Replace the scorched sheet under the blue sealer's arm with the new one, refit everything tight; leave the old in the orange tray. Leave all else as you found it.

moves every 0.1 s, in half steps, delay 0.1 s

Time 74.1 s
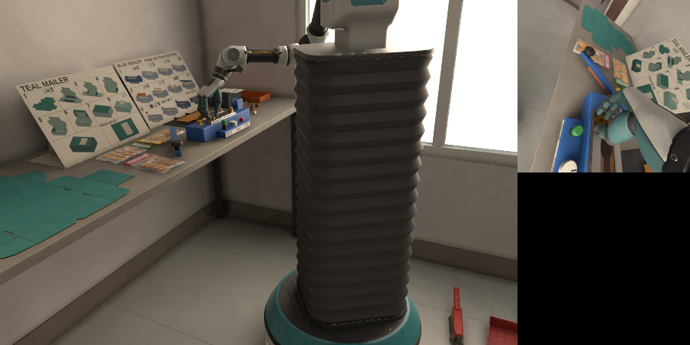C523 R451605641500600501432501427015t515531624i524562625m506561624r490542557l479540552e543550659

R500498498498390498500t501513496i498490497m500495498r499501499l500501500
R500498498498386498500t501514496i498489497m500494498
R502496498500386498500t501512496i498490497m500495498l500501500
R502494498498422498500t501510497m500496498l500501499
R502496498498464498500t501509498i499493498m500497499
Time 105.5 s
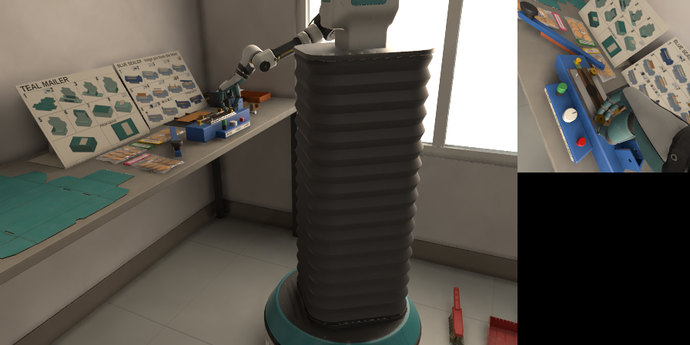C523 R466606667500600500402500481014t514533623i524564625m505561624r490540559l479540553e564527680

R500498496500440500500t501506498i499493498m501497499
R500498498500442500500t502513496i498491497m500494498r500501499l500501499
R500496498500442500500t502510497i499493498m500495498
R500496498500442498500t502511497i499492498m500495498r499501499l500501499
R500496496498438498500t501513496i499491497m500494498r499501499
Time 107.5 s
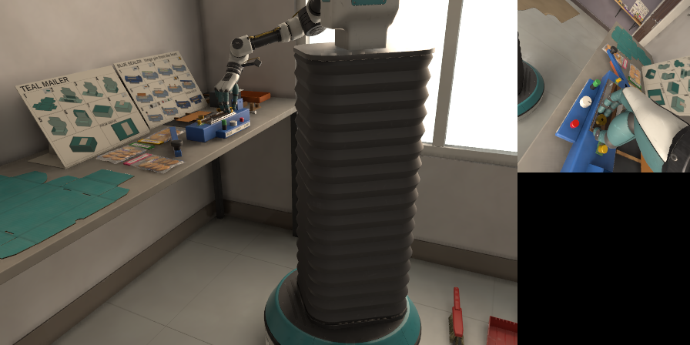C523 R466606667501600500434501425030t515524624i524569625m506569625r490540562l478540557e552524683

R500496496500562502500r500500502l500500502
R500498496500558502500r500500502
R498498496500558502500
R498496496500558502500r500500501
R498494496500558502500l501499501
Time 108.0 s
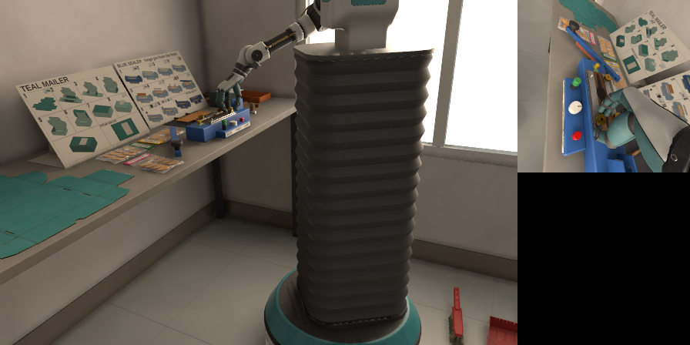C523 R466606667500600500407500463031t515524624i524569625m507569625r490541566l478540559e559522684

R500496496500560500500
R500498496502572500500
R498498496502586500500
R498498498502600500500
R498498498500608500500
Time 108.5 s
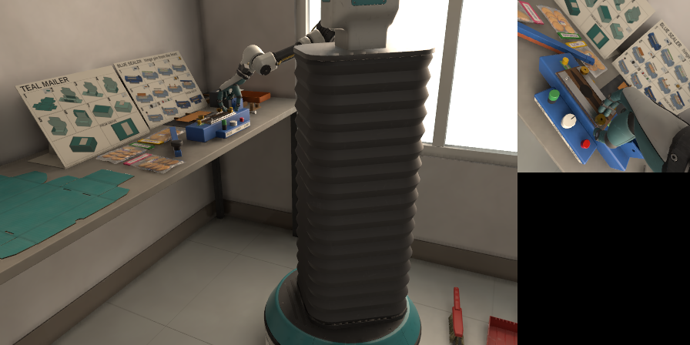C523 R466606667500600500405500532031t515524624i524569625m507570625r490541566l479539560e568541669

R498498498500612500500
R498498498502614500500
R498498498502614498500
R498498496500614498500m500499500
R498498496500614498500t500504500i500496500m500495500
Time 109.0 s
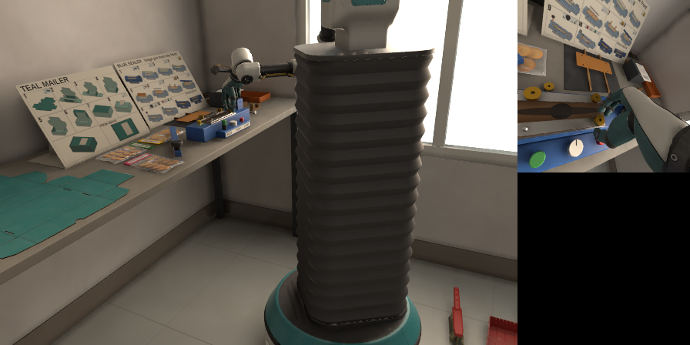C523 R466605667499600499474500596031t515524624i524569625m507569625r490541566l479539560e555561642

R498498496500614496500
R498498498500586496500t500504500
R500496498500544498500t500504499m499498499
R502498498500512498500t501515496i499493498m499493497r500500498l500500498
Rt500504499i500498500m500497499r500499500l500500499
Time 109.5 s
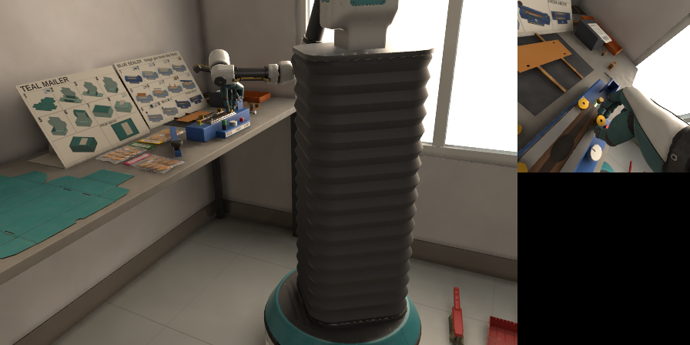C523 R466606667500600500532500595018t515530623i524564625m506563624r490541566l479539559e539562634

Rt501512497i499495499m500494499r500500498l500501498
R502496500500490500500t502521493i499492498m500491497r500500497l501500497
R500498500500452500500t504534484i498484494m499484492
R502498500500414500500r500500497l501500498
R502496500500390500500t503531486m499485493r500500497l500500498
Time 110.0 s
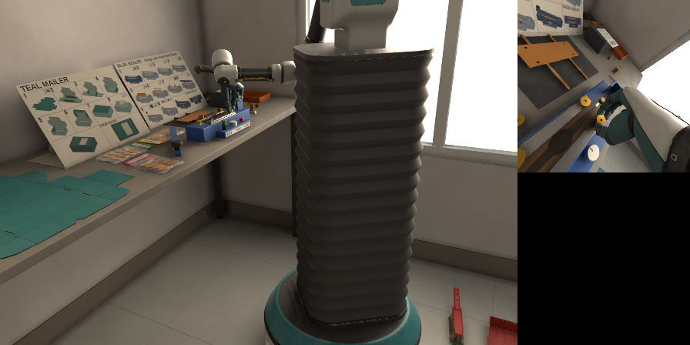C523 R466606667500600500503500600013t516533623i524561624m506561624r490540562l479539556e546563636

R502496502500386500500t502527489i497487496m499486494l500500498
R500496502500384502500t501524490i497489496m500488495r500500497l500500498
R500496500500384502500t501519493i498492497m500492496r500501497l500501498
R500496498500384502500t500514495i499494498m501495498l500501498
R500496498500386500500t499510497i499496499m500497499
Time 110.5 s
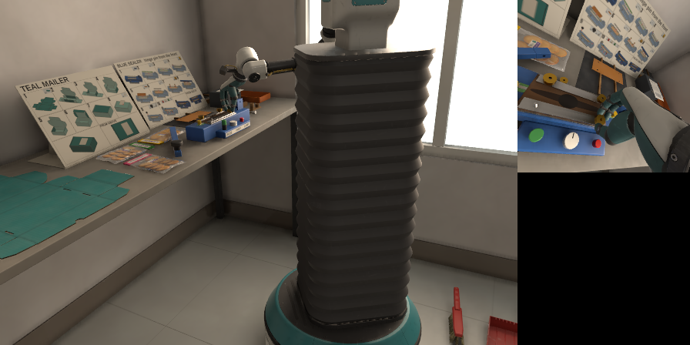C523 R466606667500600500419500558013t517533623i524562625m506560624r490541558l479540553e567550660

R498496498500392500500t498507498i499496499r500501499l500501499
R498498496500400500500m500497499l500501499
R500498496500414502500t499508498i499495499m500496498
R500496498498426502500t500512497i499494499m500494498r499501499l500501499
R500498498498436500500t501514496i499493498m500493497
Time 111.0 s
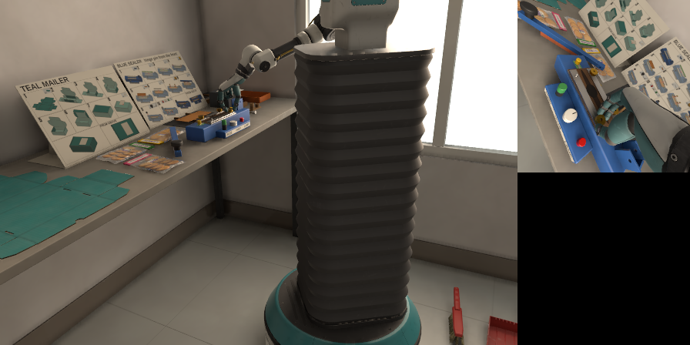C523 R466606667500600500402500482014t515533623i524563625m505561625r490542557l478541551e564528680

R500498498500440498500t500510497i499494498m501494498r499501499
R500498498500440500500t500507498i499495499m501495498
R502498498500442500500i499496499m500496498
R502498496500442500500t500508498
R502498496500438498500i499495498m500495498r500501500
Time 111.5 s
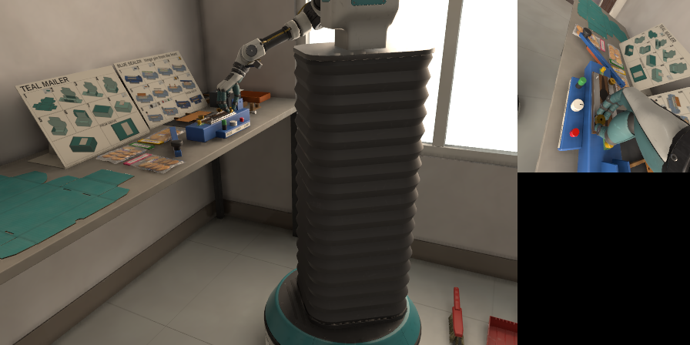C523 R466606667500600501423500436014t515533624i524563625m506561625r489543556l478542551e555521684

R502498496500428498500t500509497i499494498m500494498
R502498496498414500500t500508498i499495498m501495498
R502498496498404500500t501510497i499494498m500493497
R502498496500400500500t501511496
R502498496502394498500t501506498i499497499m500496498
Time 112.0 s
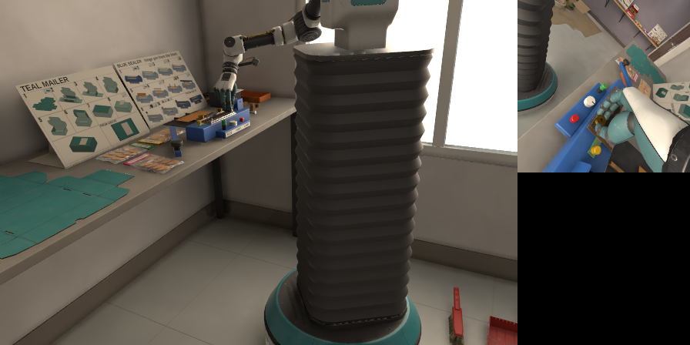C523 R466606667499600500485500401014t515532624i524562624m506561624r490543556l478542551e541535675

R502498496502390498500t500501500i500500501m500500501
R502496496500426498500t500498500i500503500m500503500
R504496496500508498500t500497500i500505500m500505500
R506498501502576498500t499497500i500505500m500506500
R508496503502604498500i500503500
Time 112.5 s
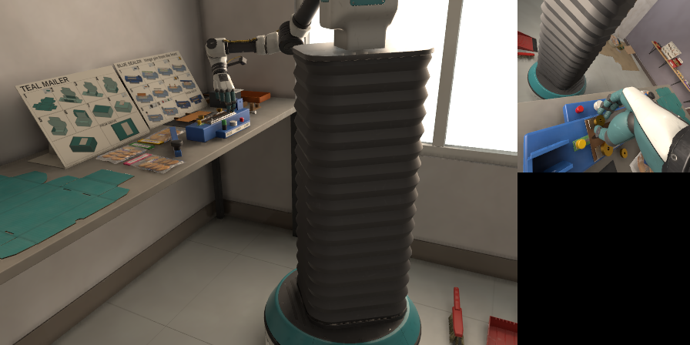C523 R466606666500600500512500401023t515528624i524566625m506565624r490543556l478542551e534539669

R504494500500606500500m500503500
R500496498500602502500t500498500i500501500m500502500r500500503l500499501
R500496498500598502500t500498500r500498506l501498505
R500496496500586502500i500502501r501496505l500498504
R500496496500572502500t500498501m501501501r500498505l501498506
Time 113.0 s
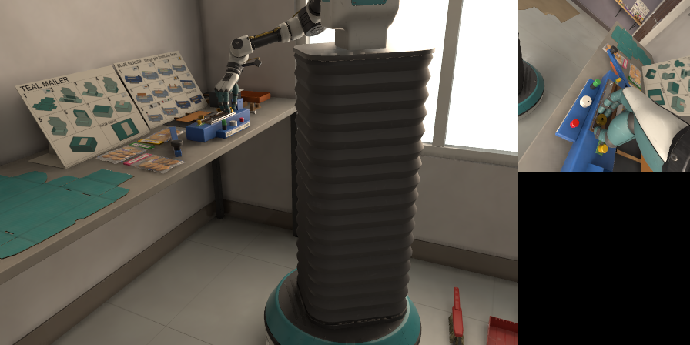C523 R466606667501600501434501425028t514526624i524568625m506569625r490541561l478540554e553524683

R499496494500562502500r500501503
R499496494500558502500r500501503l501500504
R501496494500558502500t501500500r500500502l500500502
R500496496500558502500
R500496496500560502500r500499501
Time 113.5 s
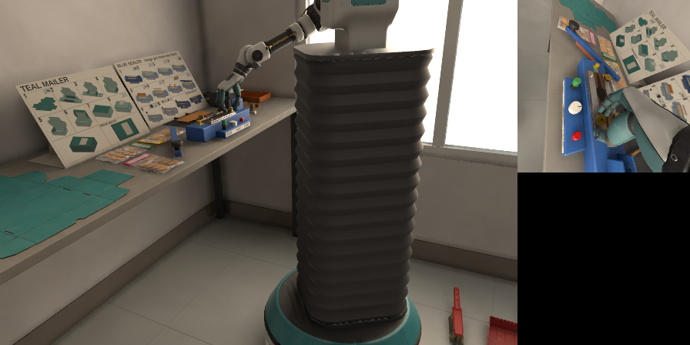C523 R466606667500600500405500468030t515524625i524569626m507570626r490541565l478539559e562524683

R500496496500564500500
R500498496500574500500
R498498498500586500500
R498498498502598500500
R496496498502608500500
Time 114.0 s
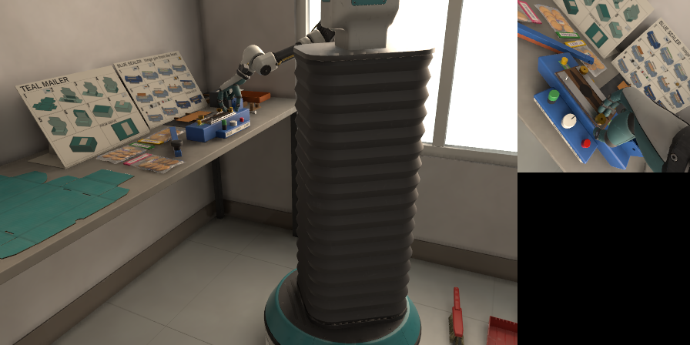C523 R467606667500600499406501534030t515524625i524569626m507570626r490540566l478539559e568541669

R496496498502614500500
R498498498502614500500
R498500496500614498500
R498498496500614498500t500503500i500496500m500497500
R498498498500614498500t500507499i500496499m499496499
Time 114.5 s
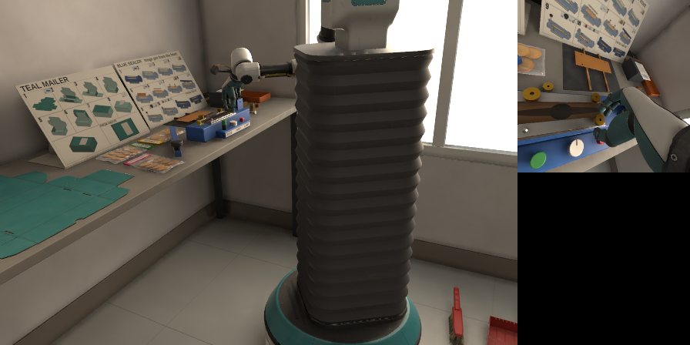C523 R466605667499600499475501597029t515525625i524569626m507569626r490540566l478539559e554561641

R498498498500612498500t500502500i500498500m500498500
R498498498500552496500t500504499i500497499m500498499
R500496498502466496500t502519494i499490498m500490497r500500498l501500499
R504498500502408498500t504536484i497481493m499482492r500500497l501500497
R504496500500388500500t506543477i497478491m499480490
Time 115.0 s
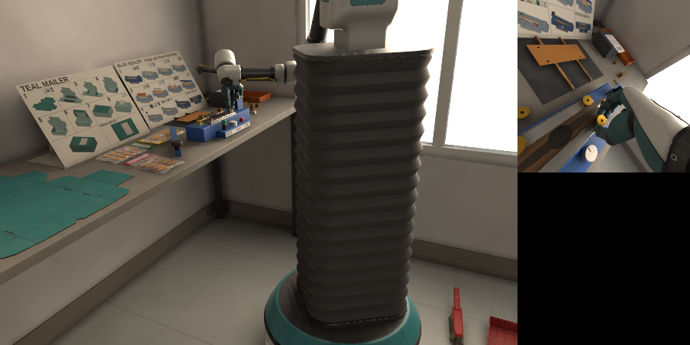C523 R466606667500600500491500600014t516532623i523562625m506561624r490540564l479539558e549562638

R502496500500384500500t503536482i497482493m499486493r500500497
R502494500500384500500t501533484m499487494r500500497l501501497
R500494500500384500500t499529487i496486495m499489495
R500496500500384500500t498523491i498488496m500491497r500500497
R500496500500390500500t496517494i499490497m501494498r500501497l500500498
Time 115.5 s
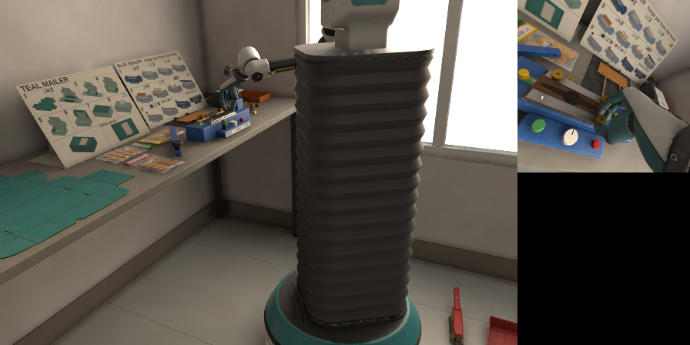C523 R466606667501600500417500556012t519534623i523562625m505560624r490540560l479540554e566552657

R500496500498398500500t495513496i499493498m501497499l500500498
R498496498498408500500t495508498i499495499m501498499r500501498
R498496498498422502500t495505498i499496499m500498499r499501498l500501499
R500496500500434502500t497504498i499497499m500498499l500501499
R500498500500440500500i499497499r500501499
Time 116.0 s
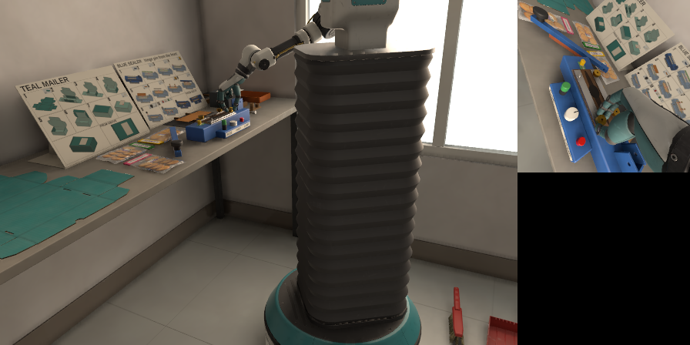C523 R466606667500600500403500476015t514533623i524562625m506563624r490541557l479541552e563526681

R500498500500442498500t500508498i499495499m500496499r500502499l500501499
R500496500500442500500t501514496i498492498m500493498l500501500
R500496500500442500500t502520493i498488496m500490496
R500496498500440500500t502519493i498489496m500491496
R498496498498434498500t501516494i498490496m500492496
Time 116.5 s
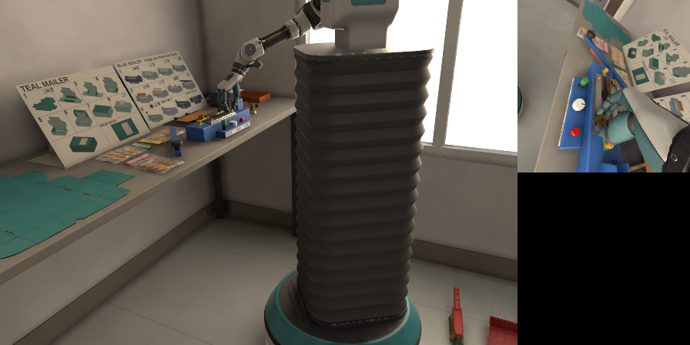C523 R466606667500600501426500433013t515534623i524562625m506562624r490543556l478542551e554522684

R498498498498420498500t501514495i498491497m500493497
R500496496498408500500t501513496m500494498
R500496496500400500500i498492497
R500496496500398500500t501511497i499493498m500495498
R500496496500394498500t501504499i500498499m500498499
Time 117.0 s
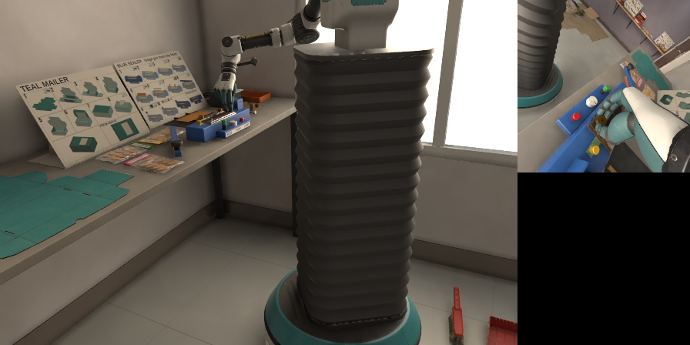C523 R466606667499600500495500400014t514533623i523562625m506562624r490543556l478542551e538536673

R502496496500394498500t500499500i500501500m500501500
R503496494500426498500i500502500m500502500
R503496494500466498500
hold
Rm500499500
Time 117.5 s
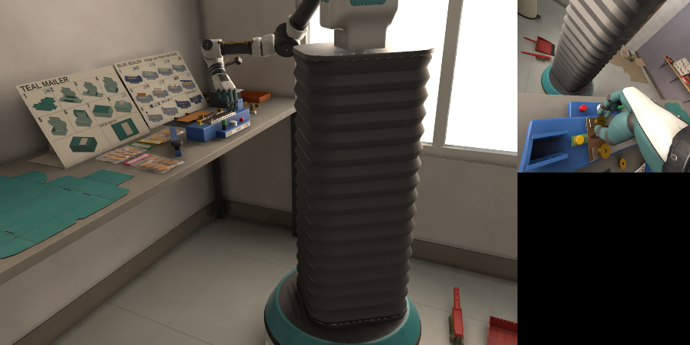C523 R466606667500600499545499411019t515530624i524563625m506564624r490543556l478542551e525542661

Rm500499500
Rt499503499
R500496498
R502496498502520500500t499500499i500504500m500504500
R502496498502560500500t499499499
R502496500500594500500
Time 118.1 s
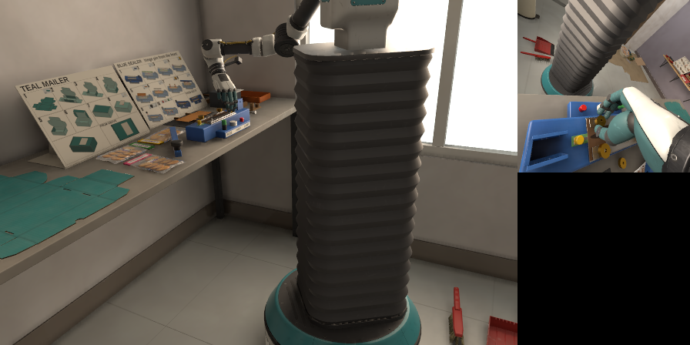C523 R466606666500600500536500407021t515529624i524565625m506565624r490543556l478542551e529541665

R504494500500606500500t500500499
R504494500500604502500
R502496498500602502500t501498500r500499501l500499501
R500496498500598502500t501497501i500501500m500501500r500500503l500500503
R498496498500584502500t501497502i500501501m500502501r500498506l501498505
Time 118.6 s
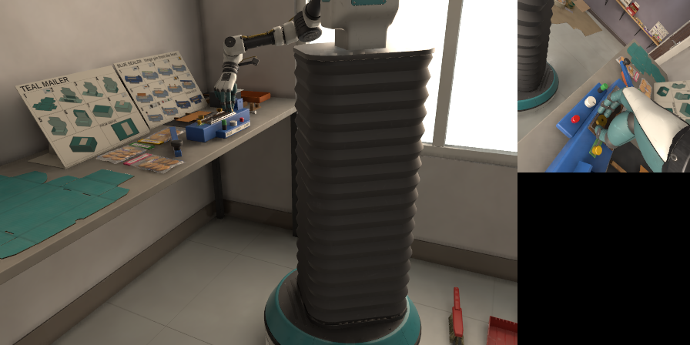C523 R467606667501600501452501412024t514528623i524568625m506567624r490543557l478541552e550526682

R498496496500570502500t500497502i500501501r500499503l500499503
R498496498500562502500t500498501r500497504l501497504
R500496496500558502500i500501500r500499505l501499503
R500496496500558502500
R500498496500558502500r500500502
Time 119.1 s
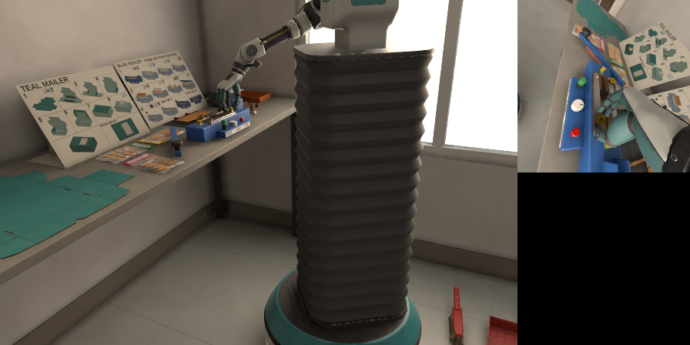C523 R466605667501600500412501453030t515524625i524569626m506569625r490540564l479539558e559522684

R498498496500558502500r500500501l500500501
R498496496500560500500l500500501
R498496498500574500500
R498498498502586500500
R498498498502598500500
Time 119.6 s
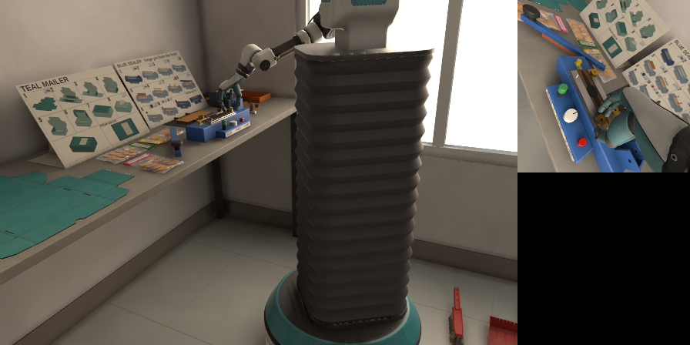C523 R466605667500600499400501508030t515524624i524570626m506569625r490540566l479539559e568536674

R498498498502606500500
R498498498502612500500
R498498498502614500500
R498498498500614498500
R498498498500614498500t500502500i500498500m500499500
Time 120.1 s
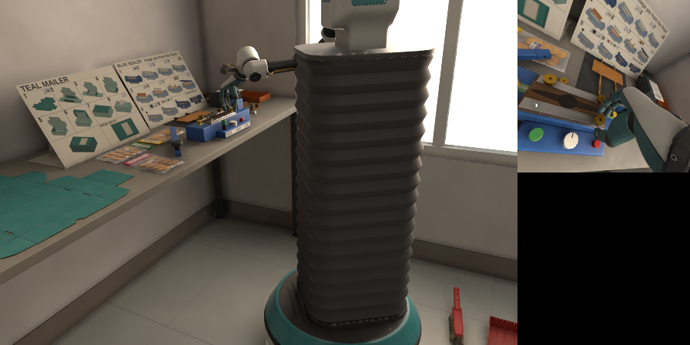C523 R466605667499600500447500585030t515524624i524570626m506569625r490540566l479539559e559559646

R498500498500614498500t501506499i499497499m500497499
R498498498500614498500t502522493i499489497m500490496r500500498l500501498
R500498498500560496500t500505500i500495500m500496500r500500501l500500501
R500496498502476496500t500497501m500498501r500500501l500500501
R502498502502412498500t501506499i500499500m500499500r500500501l500500501
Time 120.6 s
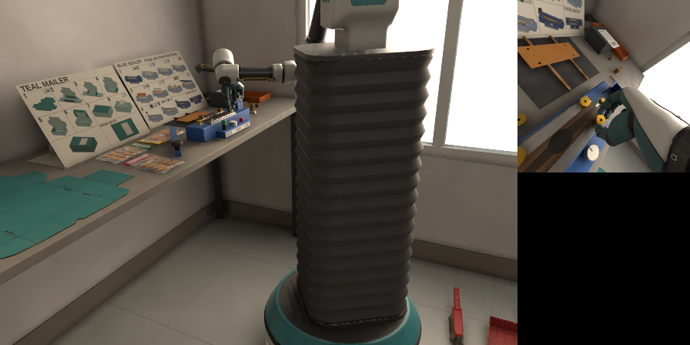C523 R466605667499600500518500598018t514531624i524563625m506564624r490540566l479539559e544563635

R504498500500390500500t503528489i498489496m500489495r500500497l500500498
R504496500500384500500t506543477i497481492m499481490l501500497
R502496500500382500500t504538480i497484493m499486493r500500497
R500496500500384500500t503535483i497482493m500485494r500500497l501501497
R500496500500384500500t499531486i498483494m501488495r500500497
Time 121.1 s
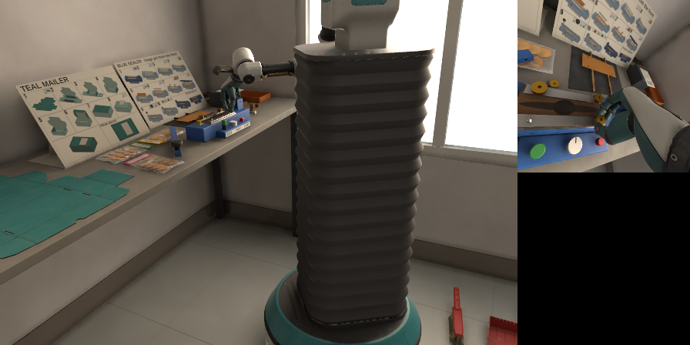C523 R466606667500600500432500573012t519534623i523562624m504560623r490540563l479539557e566552656

R500496500500388500500t497527488i499485495m501489496r500500497l500500498
R498496498498396500500t496523491i499488496m500492496r500500497l500500498
R498496496498406500500t494515495i498492498m500495498l500500498
R498496496498420500500t494509497i498495499m500497499r500501497l500501498
R500496498500434500500t496506498i499497499m501498499l500501498
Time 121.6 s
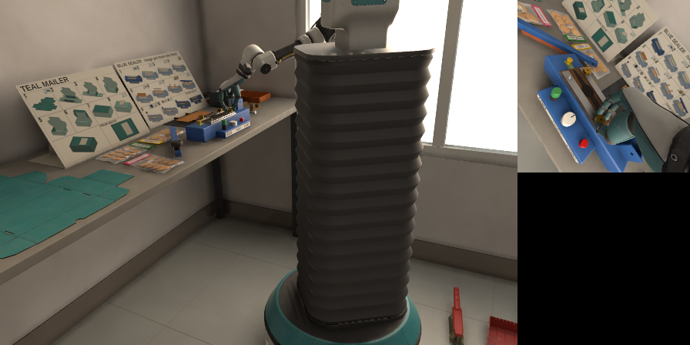C523 R466605667500600500400500493013t515533623i524562625m505561624r490540559l479540553e565528680

R500498500500440500500t498504499i499498500m501498500
R500498500500442500500t499505499i499497499m501497499r499501499
R500498500500442498500t500508497i499495498m500495498l500501499
R500498498500442498500t501510497m500495498r500501499
R500498498500440500500i499494498r500501499
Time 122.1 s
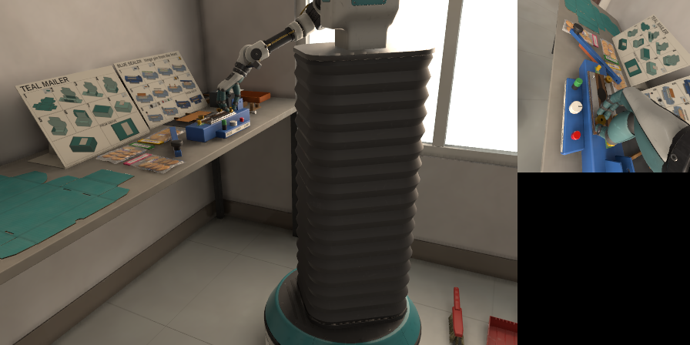C523 R466605667500600501414500449015t514533624i524563625m506562624r490541557l478541552e558521684

R500496498500434500500t501514496i498492498m500493498r500502499
R500496498500422500500t501519493i498490497m500491496
R500496496498410498500m500490496
R500498496498402498500t501516494
R500498496500398500500t501513496i499493498m500492497
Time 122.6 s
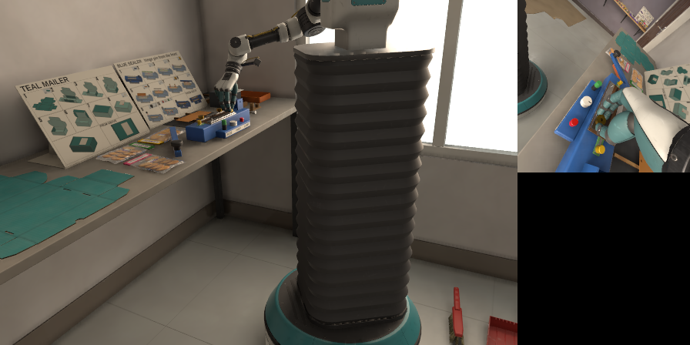C523 R466605667500600500467500406013t514534623i524562625m506562624r490543556l478542551e543533676

R502498496502392500500t501506498i499497499m500497499
R502496496502394498500t500501500i500501500m500501500
R502496496502456498500t500498500i500503500m500503500
R504498498502540498500t500497500i500505500m500506500
R506498501502592498500t499498499i500505500
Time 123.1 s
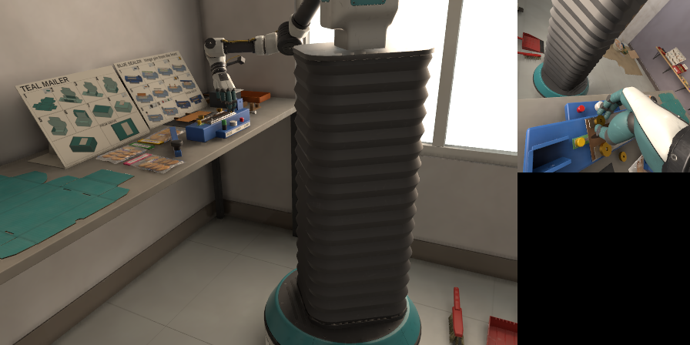C523 R466605666499600500529500404019t515530624i524564625m506563624r490543556l478542551e531540667

R506496501500606500500i500503500
R502496500500604500500
R500496498500600500500t500498500r500499502l500499501
R498496498500594502500t500497501i500501501m500501501r500500504l500500503
R500496496500580502500r500499504l500499503
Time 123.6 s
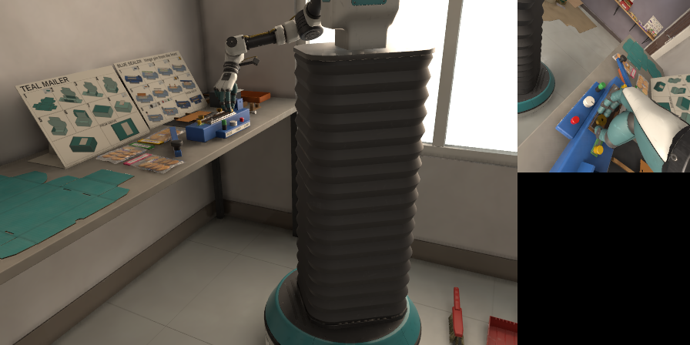C523 R466605667501600500447501415025t514527623i524568625m506568624r490543557l478541551e551525682

R500496496500568502500t501498501m500501501r500497504l501498506
R498496496500560502500i500501500m500501500r500497504
R498498496500558502500t501499500r500498504l500500503
R501498494500558502500r500500502l500500502
R501496494500558502500r500500502
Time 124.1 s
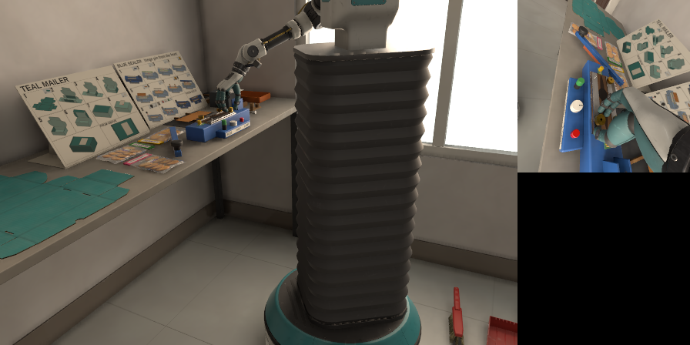C523 R466605667501600500410501457030t515525624i524569626m506569625r490540563l478540558e560522684

R500496496502558502500r500500502
R500496496502564500500l501500501
R500498496500578500500
R498498498500592500500r500501501
R498498500502602500500
